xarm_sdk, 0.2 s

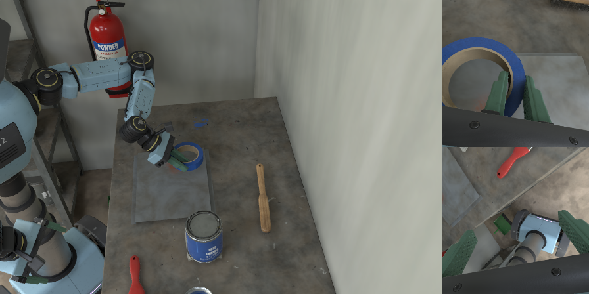R 521 -120 245, 0 46 -89, 34 -84 -43, 110. L 464 392 73, 64 37 -67, 50 -87 0, 21. Camera 1180 -278 1158, -45 53 -72, 78 63 -1
right.set_servo_cartesian([520.9, -119.6, 244.7, -154.3, -8.8, 18.0])
right.set_gripper_position(850)
left.set_servo_cartesian([464.3, 391.9, 73.4, 179.6, -47.9, 30.3])
left.set_gripper_position(159)

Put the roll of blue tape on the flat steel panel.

right.set_servo_cartesian([520.9, -119.9, 244.5, -154.2, -8.8, 18.0])
left.set_servo_cartesian([461.2, 337.0, 71.4, 179.7, -47.9, 30.1])
left.set_gripper_position(0)
